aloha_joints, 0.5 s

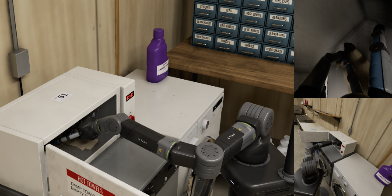R joints -38 97 -98 89 -74 -32 -9, 723 -246 927, 65 -65 -40, -28 28 -92, 0, tips 0 -8 149, 99 0 141, 1 6 151, -90 0 145. Camera 889 1308 1845, -27 -85 -44, -96 29 2
[-0.659, 1.691, -1.717, 1.547, -1.299, -0.556, -0.163, 0.00, 0.000, -0.008, 0.149, 0.099, 0.000, 0.141, 0.001, 0.006, 0.151, -0.090, 0.000, 0.145]

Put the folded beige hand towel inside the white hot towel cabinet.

[-0.641, 1.683, -1.714, 1.525, -1.308, -0.564, -0.157, 0.00, 0.000, 0.015, 0.135, 0.101, 0.000, 0.140, 0.000, -0.026, 0.131, -0.090, 0.000, 0.144]
